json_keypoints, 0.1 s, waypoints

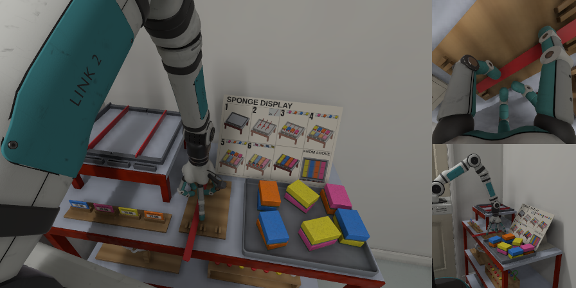R 528 7 17, -3 0 -100, -15 99 0, 29, tips 0 -23 133, 90 -29 145, 13 18 133, -13 18 132, -90 -29 145. Base. Camera 99 -156 596, 76 20 -62, 29 -96 5
{"arm": {"points": [531.2, 6.9, 136.7, 531.8, -17.5, 16.7, 524.5, 30.5, 16.7], "thumb": [0.0, -22.7, 132.5], "index": [89.5, -29.2, 145.0], "middle": [12.8, 17.7, 132.6], "ring": [-13.4, 17.8, 132.3], "little": [-89.6, -28.7, 145.4]}, "base": [0.0, 0.0, 0.000]}

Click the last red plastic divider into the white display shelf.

{"arm": {"points": [530.4, 6.7, 144.8, 532.1, -19.9, 24.7, 524.1, 33.2, 24.9], "thumb": [0.0, -25.8, 132.5], "index": [98.5, -32.2, 140.0], "middle": [14.8, 20.7, 132.6], "ring": [-15.4, 20.8, 132.3], "little": [-102.5, -32.7, 137.4]}, "base": [0.1, 0.1, 0.000]}
